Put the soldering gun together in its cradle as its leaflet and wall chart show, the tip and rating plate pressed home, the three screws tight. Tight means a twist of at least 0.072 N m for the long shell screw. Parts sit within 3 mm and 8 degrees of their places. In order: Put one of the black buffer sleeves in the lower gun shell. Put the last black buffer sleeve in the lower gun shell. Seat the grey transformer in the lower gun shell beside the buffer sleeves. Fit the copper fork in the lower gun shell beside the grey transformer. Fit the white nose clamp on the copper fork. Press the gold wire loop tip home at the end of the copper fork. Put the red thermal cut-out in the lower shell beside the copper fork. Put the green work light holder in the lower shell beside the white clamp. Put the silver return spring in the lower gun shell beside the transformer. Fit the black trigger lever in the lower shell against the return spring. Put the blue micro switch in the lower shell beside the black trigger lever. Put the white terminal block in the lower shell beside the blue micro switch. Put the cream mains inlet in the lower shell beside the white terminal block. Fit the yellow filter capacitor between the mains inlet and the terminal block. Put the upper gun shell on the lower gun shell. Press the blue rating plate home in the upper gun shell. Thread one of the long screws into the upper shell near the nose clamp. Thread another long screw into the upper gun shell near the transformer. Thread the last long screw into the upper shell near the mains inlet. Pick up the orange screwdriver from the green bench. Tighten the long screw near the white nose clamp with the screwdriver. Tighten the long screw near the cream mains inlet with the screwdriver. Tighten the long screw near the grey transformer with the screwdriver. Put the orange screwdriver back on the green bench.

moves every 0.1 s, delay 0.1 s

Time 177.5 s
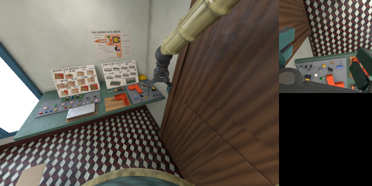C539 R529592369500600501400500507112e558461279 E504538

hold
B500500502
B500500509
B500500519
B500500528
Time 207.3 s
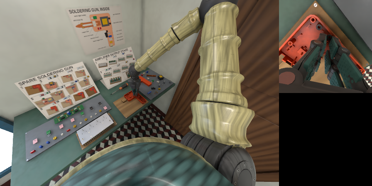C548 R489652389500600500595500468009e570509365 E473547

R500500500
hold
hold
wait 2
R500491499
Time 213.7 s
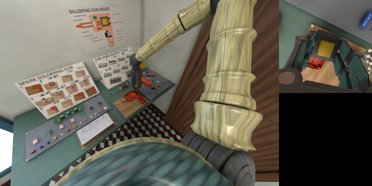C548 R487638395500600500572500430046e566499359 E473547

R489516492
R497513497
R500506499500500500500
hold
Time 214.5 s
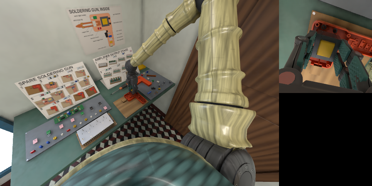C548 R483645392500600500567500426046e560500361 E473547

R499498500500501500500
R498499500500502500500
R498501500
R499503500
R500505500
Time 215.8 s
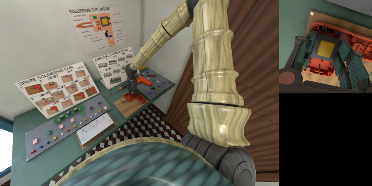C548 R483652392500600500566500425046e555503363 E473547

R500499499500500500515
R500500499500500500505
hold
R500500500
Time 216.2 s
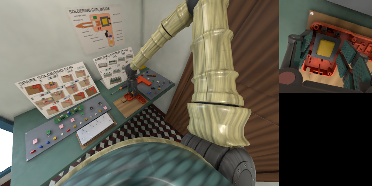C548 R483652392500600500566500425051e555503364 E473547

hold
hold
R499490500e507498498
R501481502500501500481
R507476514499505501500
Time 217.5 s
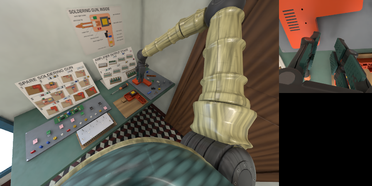C548 R501641431489599496529499404032e580516366 E473547

R527500554500518504500e509521508
R526501554501517504500e507522509
R525503551501516504500
R521511541501513503500
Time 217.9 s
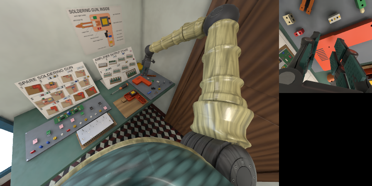C548 R513642455482598498503499400032e583526370 E473547

R515519529501509502500
R506520515501505501500
R500516504
R498507499
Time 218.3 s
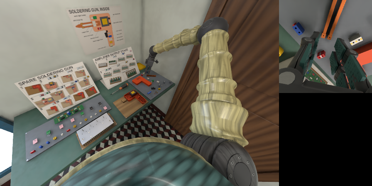C548 R519649465479598500491498400032e581534374 E473547

hold
R500499499
hold
hold
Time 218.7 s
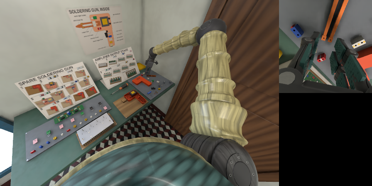C548 R519650465479598501491499400032e582534374 E473547

hold
R503503498
R506506498501500500500
R506509499
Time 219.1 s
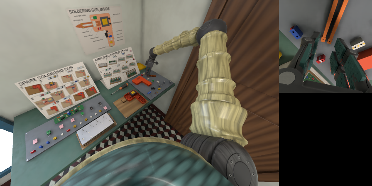C548 R520652465479598502491500400032e583534374 E473547

R503509499
R500508499
R499506499
R499503499
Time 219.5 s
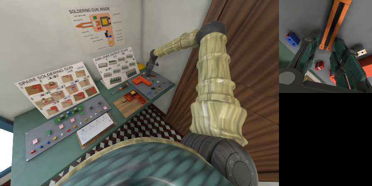C548 R521656465479598502491500400032e583536374 E473547

hold
R499500499500500500481
hold
hold
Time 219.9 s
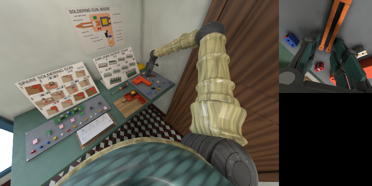C548 R521656465479598502491500400023e582536374 E473547

R500500500
hold
hold
R500490500
R499479498
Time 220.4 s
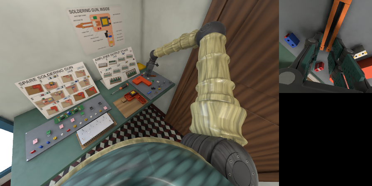C548 R521655465479598502491500400023e583535374 E473547

R495466493500499500500
R490461484500497500500e508477488
R480469471500493500500e507477488
R473484459500489500500e504479489
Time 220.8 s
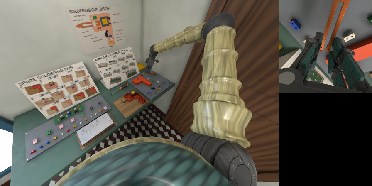C548 R516641458478598501496500400021e586526369 E473547

R469494454500488499500e500482492
R468498452499488499500
R467498451499488500500
R468499451499488500500
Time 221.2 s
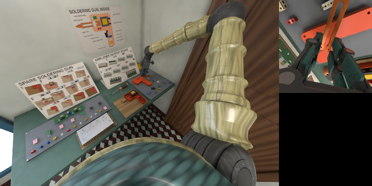C548 R503640437479598497515500401021e585518366 E473547

R469499452499488500500
R468499452499488500500
R468499452500488500500e489490498
R468499452500488500500e488491498
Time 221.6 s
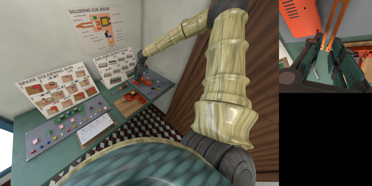C548 R489640416480598494532500405021e580512364 E473547

R469499452499487501500e484491499
R469500452499488500500e481490499
R468500452499488500500
R468500452500488500500
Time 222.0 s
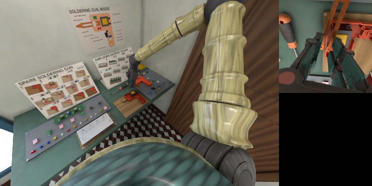C548 R475640395482598490549500413021e571507364 E473547

R469500453500488500500
R470502455499488500500
R475507463499490500500
R482513472500493501500
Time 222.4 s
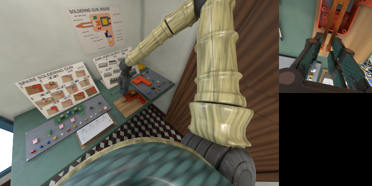C548 R463641376484598487564500423021e558504364 E473547

R491515485500497501500
R497513495
R500508500
hold
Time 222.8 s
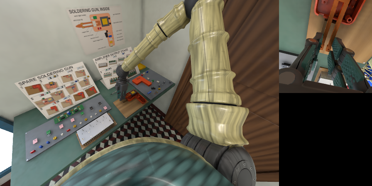C548 R460647372484598486566500425021e553505365 E473547

hold
hold
hold
hold
hold
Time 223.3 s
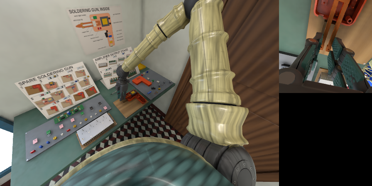C548 R460647372484598486566500425021e553505365 E473547

R500500499
R500500498501499499500e498500500
R500502498
R499505499
R499507500
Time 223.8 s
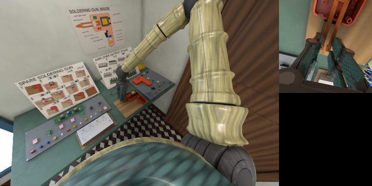C548 R460648371485598487566500425021e552506366 E473547

R500509500
R500509500
R500508499
R500505499
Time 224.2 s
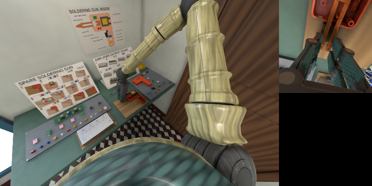C548 R460651371485598487566500425021e550507367 E473547

hold
hold
R500495500
R500489500
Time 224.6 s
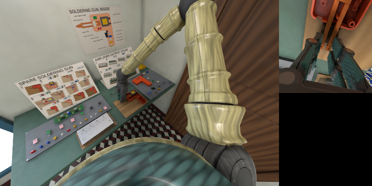C548 R460652371485598487566500425021e550507367 E473547

R500486500
R500487499
R499492500
hold
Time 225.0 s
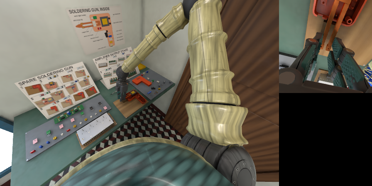C548 R460647371484598487566501425021e553505365 E473547

R500500500
hold
hold
hold
R499499499
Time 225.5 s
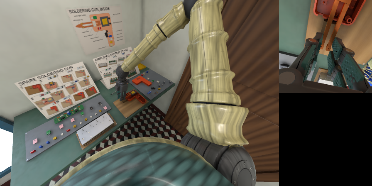C548 R460647371485598487566500425021e553505365 E473547

R499500498500500501500
R499502498
R500505499
R500507500
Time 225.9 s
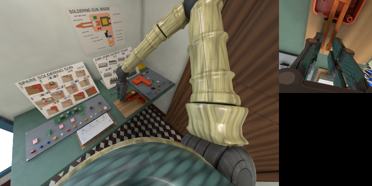C548 R460648371484598487566501425021e552505365 E473547

R500509500
R500509500
R499508499
R499505499
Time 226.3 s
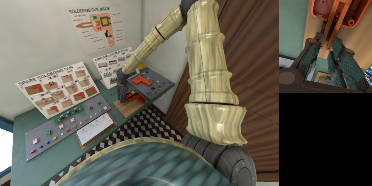C548 R460652371484598487566501425022e550507366 E473547

hold
hold
R500496499
R500490499
R500486500
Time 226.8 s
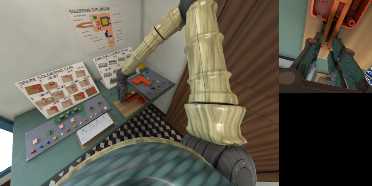C548 R460651371484598487566501425021e551506366 E473547

R500487500
R499492500
hold
hold
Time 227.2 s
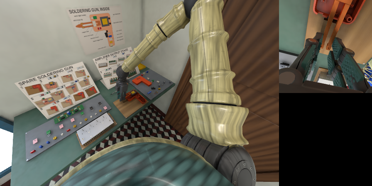C548 R460646371484598487566501425021e553505365 E473547

hold
hold
R500499499500500501500
R500499499499499502500
R500502500
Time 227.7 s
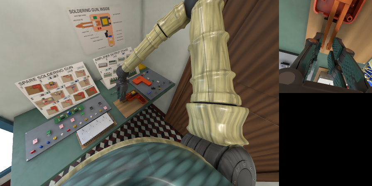C548 R460646371482597486567501426021e555505365 E473547

R500505500
R499508500
R499509500e496506504
R500510500e497506504
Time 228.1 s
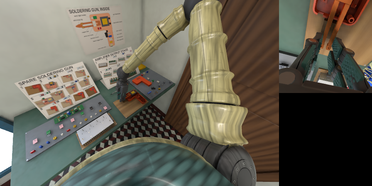C548 R460650371482597486567501426021e554508367 E473547

R501509500e496504503
R500505499e497502502
R500502499
hold
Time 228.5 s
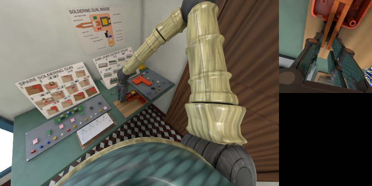C548 R460652371482597486567502426021e552509368 E473547

hold
R500496499
R500490499
R500486500
R500487499
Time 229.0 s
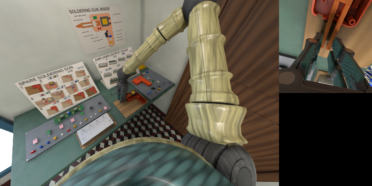C548 R460649371482597486567502426021e555507366 E473547

R499493499
R499497500
hold
hold
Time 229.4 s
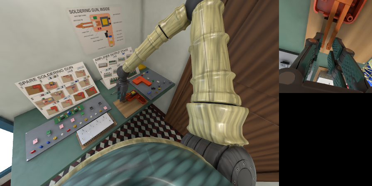C548 R460647371482597486567501426021e556507366 E473547

hold
R499500499
R498500499
R498502499
R499505500
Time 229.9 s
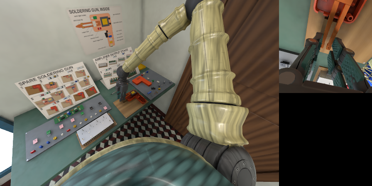C548 R460647371482597486567501426021e555507366 E473547

R500507500
R500509500
R500509500
R500508500
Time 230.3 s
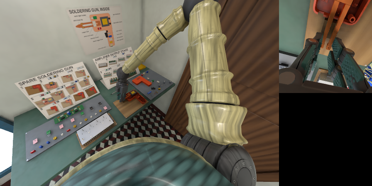C548 R460651371482597485567501426021e553508367 E473547

R500505499
hold
hold
R500501500500500501514
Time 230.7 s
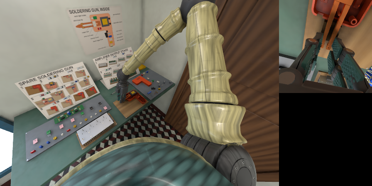C548 R460652371482597486567502426021e552509368 E473547

R500501500500500501505
hold
hold
hold
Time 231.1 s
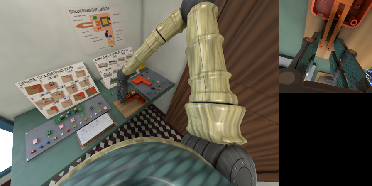C548 R460652371481597486567502426027e552509368 E473547

hold
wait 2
R500500500500500500490
hold
hold
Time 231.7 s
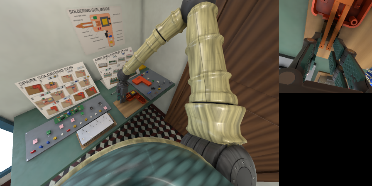C548 R460652371481597486567502426022e552509368 E473547

hold
hold
R500500499500500500493
R500498499500500500504
R500495500
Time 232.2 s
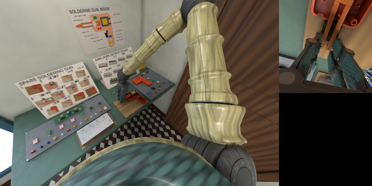C548 R460652370481597486567502426021e552509368 E473547

R501494501499500502500
R502495501497500503500
R502496501497500504500
R501496502497501504500
